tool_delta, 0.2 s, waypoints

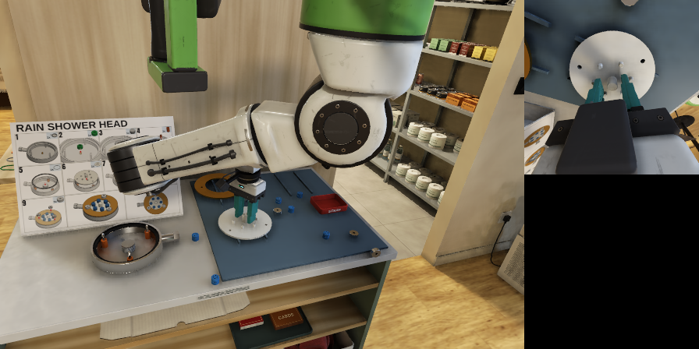R -8 570 818, 0 100 1, 81 1 -58, 34. Base. Camera 1463, 3 47 88, 100 -7 0

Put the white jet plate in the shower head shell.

R500500500500500500475 B500500500
